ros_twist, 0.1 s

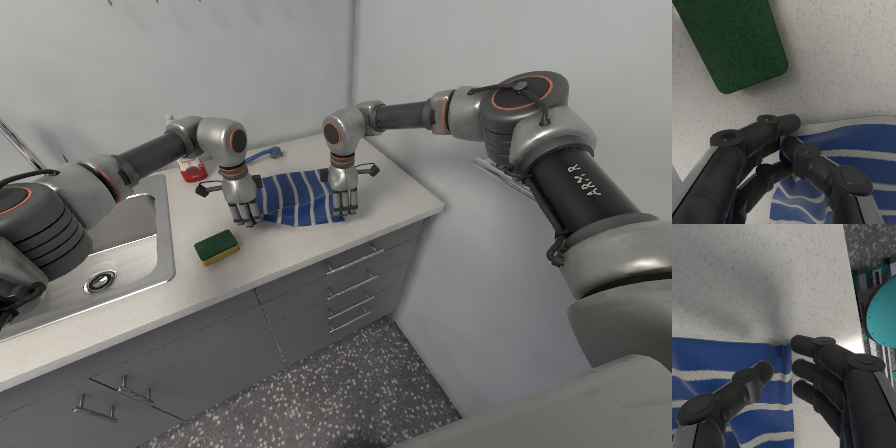R 669 -191 184, -1 0 -100, -100 6 1, 15, tips 0 -18 145, 23 14 146, 0 15 146, -23 14 146. L 685 62 188, 0 0 -100, 100 -4 0, 0, tips 0 7 145, 23 4 143, 0 -9 148, -23 4 144. Base. Camera 128 -22 683, 68 -19 -71, -27 -96 0

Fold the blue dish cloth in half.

right_twist: {linear: {x: -0.013, y: 0.021, z: -0.008}, angular: {x: 0.00, y: 0.00, z: 0.00}}
right_gripper: {position: 0.025}
right_thumb: {thumb_x: 0.000, thumb_y: 0.000, thumb_z: 0.000}
right_index: {index_x: 0.000, index_y: 0.000, index_z: 0.000}
right_middle: {middle_x: 0.000, middle_y: 0.000, middle_z: 0.000}
right_ring: {ring_x: 0.000, ring_y: 0.000, ring_z: 0.000}
left_twist: {linear: {x: 0.000, y: 0.000, z: 0.000}, angular: {x: 0.00, y: 0.00, z: 0.00}}
left_gripper: {position: 0.000}
left_thumb: {thumb_x: 0.000, thumb_y: 0.000, thumb_z: 0.000}
left_index: {index_x: 0.000, index_y: 0.000, index_z: 0.000}
left_middle: {middle_x: 0.000, middle_y: 0.000, middle_z: 0.000}
left_ring: {ring_x: 0.000, ring_y: 0.000, ring_z: 0.000}
cmd_vel: {linear: {x: 0.000, y: 0.000}, angular: {z: 0.00}}
